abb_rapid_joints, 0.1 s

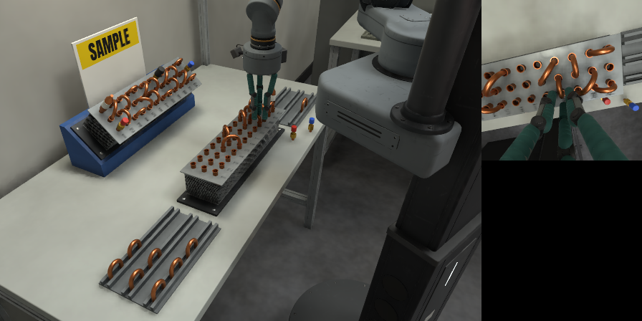R joints 29 -59 47 132 -2 0 156, 437 61 132, 1 1 -100, 82 -57 1, 19. Torso joints 870. Base. Camera -292 692 678, 64 -49 -60, -61 -79 0
MoveAbsJ [28.9,-58.7,46.6,132.3,-1.6,0.4,156.0], vmax, fine, tool0;
g_MoveTo 18.8;
Set_torso [870.0];
Set_base [0.0,0.0,0.0];

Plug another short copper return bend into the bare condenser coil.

MoveAbsJ [35.1,-66.4,43.8,129.7,-1.7,6.5,154.5], vmax, fine, tool0;
Set_torso [871.8];
Set_base [-0.2,-0.1,0.0];
